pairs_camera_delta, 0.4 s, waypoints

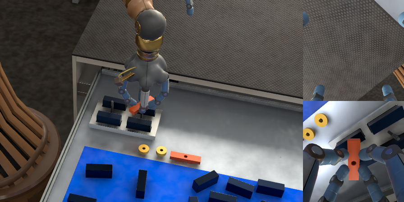R -27 5 1526, -9 73 68, -2 -68 73, 30, tips 0 -25 178, 25 1 178, 2 25 178, -24 -1 178. L 20 -321 1640, -9 73 68, -33 62 -71, 195, tips 0 110 179, 110 0 179, 0 -110 179, -110 0 179. Camera 1147, 8 -73 -68

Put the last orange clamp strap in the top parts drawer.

R: position x=+100 y=+45 z=-19 rotation rx=-2.7 ry=+20.2 rz=+18.1 grip=-15 thumb thumb_x=+1 thumb_y=+9 thumb_z=-5 index index_x=-13 index_y=-9 index_z=-6 middle middle_x=-9 middle_y=-12 middle_z=-6 ring ring_x=+11 ring_y=+9 ring_z=-6 | L: position x=+0 y=+0 z=+0 rotation rx=+0.1 ry=+0.0 rz=+0.0
